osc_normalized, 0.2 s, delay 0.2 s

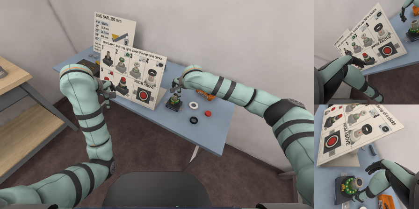R 545 -103 981, 0 0 -100, 98 21 0, 68, tips 13 -1 105, 18 79 105, 3 79 106. L 432 193 1064, 0 0 -100, -100 0 0, 81, tips 13 10 103, 18 -89 104, 3 -90 105. Base. Head 0 50. Camera 91 0 1462, 61 0 -79, 0 -100 0

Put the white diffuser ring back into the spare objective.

[-0.012, -0.199, -0.003, 0.002, 0.011, 0.048, -0.69, 0.000, 0.000, 0.000, 0.000, 0.000, 0.000, 0.000, 0.000, 0.000, -0.001, -0.003, 0.001, 0.000, 0.000, 0.000, -1.00, 0.000, 0.000, 0.000, 0.000, 0.000, 0.000, 0.000, 0.000, 0.000, 0.000, 0.000, 0.000, 0.000, 0.000]
